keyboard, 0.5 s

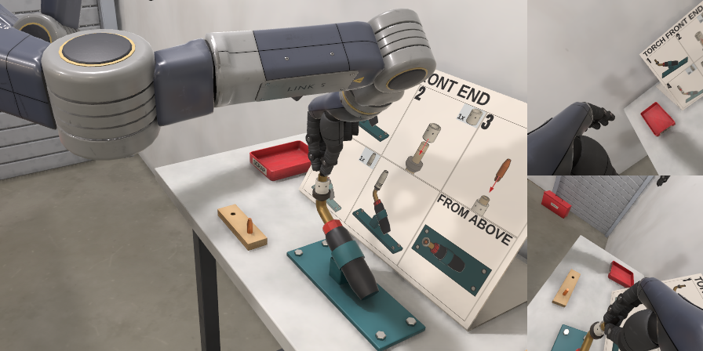R 88 351 670, -2 100 8, -30 -8 95, 0, tips 16 40 124, 24 53 125, 6 55 126, -10 43 56, -22 42 51. L -139 164 963, 0 100 0, -89 0 -45, 96, tips 15 12 123, 21 -106 124, 4 -106 125, -13 -107 122, -28 -104 102. Base. Camera 524, 0 48 87, 100 0 0

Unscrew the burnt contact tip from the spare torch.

R> z9 thumb 3 -17 4 index 3 12 3 middle 1 12 4
